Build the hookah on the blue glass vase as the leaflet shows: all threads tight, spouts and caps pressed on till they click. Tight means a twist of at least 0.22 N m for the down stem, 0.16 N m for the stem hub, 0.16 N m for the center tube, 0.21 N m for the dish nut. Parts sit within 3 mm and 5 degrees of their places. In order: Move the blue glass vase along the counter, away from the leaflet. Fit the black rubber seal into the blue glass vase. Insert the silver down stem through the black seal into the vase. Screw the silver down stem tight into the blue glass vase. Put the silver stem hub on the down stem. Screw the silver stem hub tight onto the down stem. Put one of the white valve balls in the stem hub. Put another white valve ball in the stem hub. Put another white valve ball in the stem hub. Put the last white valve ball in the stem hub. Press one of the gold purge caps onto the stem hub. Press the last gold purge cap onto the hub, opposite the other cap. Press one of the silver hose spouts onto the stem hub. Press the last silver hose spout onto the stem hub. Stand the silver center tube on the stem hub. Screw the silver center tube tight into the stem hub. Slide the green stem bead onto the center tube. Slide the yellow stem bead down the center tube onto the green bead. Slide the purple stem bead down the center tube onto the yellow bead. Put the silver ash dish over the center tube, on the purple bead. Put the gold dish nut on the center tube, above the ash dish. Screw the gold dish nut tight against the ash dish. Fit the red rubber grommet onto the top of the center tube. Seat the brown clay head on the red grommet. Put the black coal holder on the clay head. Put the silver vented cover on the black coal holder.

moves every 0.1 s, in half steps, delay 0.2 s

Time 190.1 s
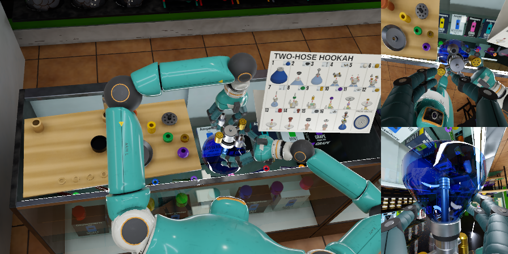C559 R549780404413541528469501405090t500448646i512562648m488549647e657764340 L536741403496600496597505524027t500522645i512478647m488478647e469696390

L403512542501490498500
L403510542503490500500e425514477
L402512540502490501500e431514474
L402512540500490500500e435516472
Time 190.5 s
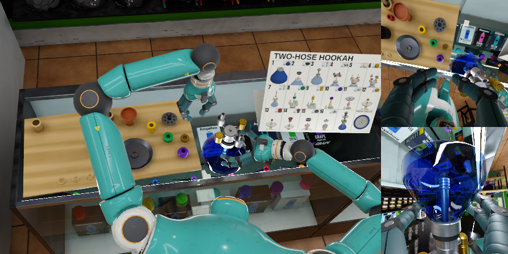C559 R549780404413541528469501405090t500448646i512562648m488549647e657764340 L515744411497600496595504531027t500522645i512478647m488478647e451701388

L403510542501490498500
L403512542503490500500
L403512542503490500500
L402512540501490498500
